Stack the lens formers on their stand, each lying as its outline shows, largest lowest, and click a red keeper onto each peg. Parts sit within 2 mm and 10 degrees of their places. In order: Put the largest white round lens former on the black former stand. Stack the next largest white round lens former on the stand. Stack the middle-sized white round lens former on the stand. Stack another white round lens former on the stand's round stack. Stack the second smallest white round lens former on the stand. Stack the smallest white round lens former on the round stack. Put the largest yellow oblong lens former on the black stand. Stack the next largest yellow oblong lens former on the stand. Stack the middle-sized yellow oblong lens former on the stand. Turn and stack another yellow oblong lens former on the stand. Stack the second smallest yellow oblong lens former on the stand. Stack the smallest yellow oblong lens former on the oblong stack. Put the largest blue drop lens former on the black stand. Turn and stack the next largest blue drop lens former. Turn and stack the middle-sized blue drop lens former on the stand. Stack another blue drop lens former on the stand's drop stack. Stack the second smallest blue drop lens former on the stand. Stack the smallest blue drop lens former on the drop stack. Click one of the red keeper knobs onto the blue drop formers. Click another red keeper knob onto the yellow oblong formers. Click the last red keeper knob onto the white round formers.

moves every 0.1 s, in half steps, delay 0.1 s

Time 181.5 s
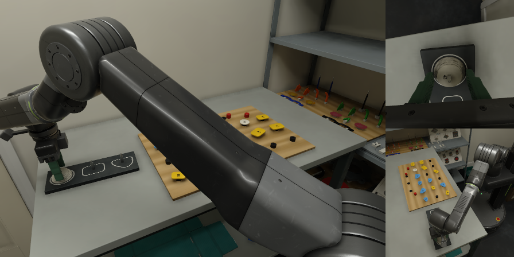C531 R400620388500600501463499593054e467521335

R568460532498506500500
R588476543500506500500
R596492545500506500500
R597498548500508500500
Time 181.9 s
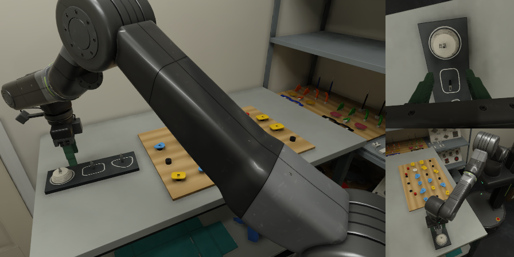C531 R413614394500600500466500594054e474513338

R597498548500508500500
R597498548500508500500
R597500548500510500500
R597500548500510500500
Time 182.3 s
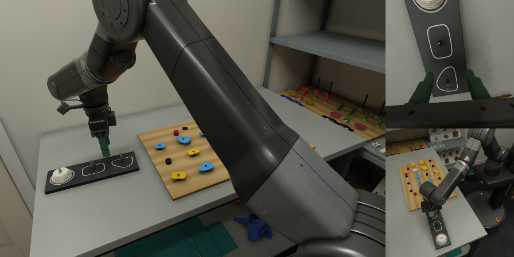C531 R434614404500600500471500596054e485506344

R597498548500510500500
R597498548500510498500
R597500548500510498500
R597500548500512500500
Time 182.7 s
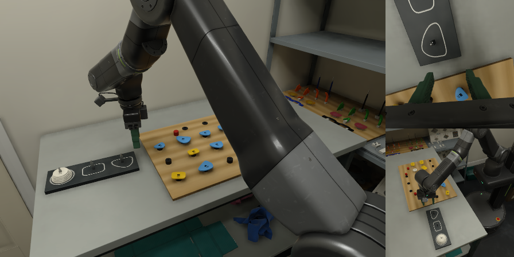C531 R458614416500600500480500598054e498501352

R599498548502512500500
R599498548502510500500
R597500548500510500500
R595500547500512498500
